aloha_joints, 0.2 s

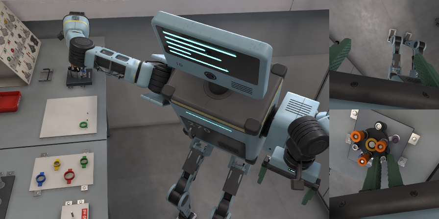R joints 148 65 71 72 83 98 57, -3 -783 88, 20 4 -98, -25 -96 -9, 12. L joints 31 128 30 129 -43 85 -133, 319 292 244, 0 0 -100, 0 -100 0, 110. Torso joints 366. Base. Camera 909 260 951, -65 -38 -66, -53 85 3
[0.536, 2.237, 0.518, 2.253, -0.747, 1.491, -2.316, 1.00, 2.583, 1.141, 1.234, 1.249, 1.451, 1.705, 0.987, 0.11, 0.366, 0.000, 0.000, 0.000]

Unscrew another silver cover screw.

[0.536, 2.237, 0.518, 2.252, -0.747, 1.491, -2.316, 1.00, 2.587, 1.139, 1.234, 1.251, 1.450, 1.699, 0.828, 0.01, 0.366, 0.000, 0.000, 0.000]
